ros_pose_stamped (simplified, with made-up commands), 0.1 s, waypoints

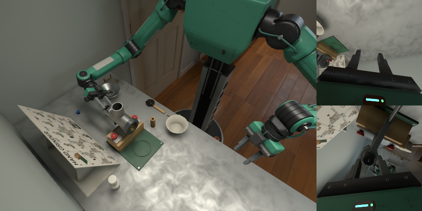R 607 -260 163, 13 96 -23, -83 -2 -56, 44. L 482 354 263, 40 -22 -89, 53 85 3, 46. Base. Camera 889 285 864, -50 -39 -77, -63 77 2
right_pose: {position: {x: 0.6072, y: -0.2601, z: 0.1627}, orientation: {x: -0.668, y: 0.409, z: 0.249, w: 0.570}}
right_gripper: {position: 0.0442}
left_pose: {position: {x: 0.4824, y: 0.3543, z: 0.2628}, orientation: {x: 0.271, y: 0.934, z: -0.053, w: 0.228}}
left_gripper: {position: 0.0461}
base: {forward: 0.0000, left: 0.0000, turn_left: 0.000}

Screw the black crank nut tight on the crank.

right_pose: {position: {x: 0.6073, y: -0.2607, z: 0.1625}, orientation: {x: -0.777, y: 0.102, z: 0.001, w: 0.621}}
left_pose: {position: {x: 0.4824, y: 0.3546, z: 0.2628}, orientation: {x: 0.273, y: 0.932, z: -0.049, w: 0.232}}
base: {forward: 0.0000, left: 0.0001, turn_left: 0.000}
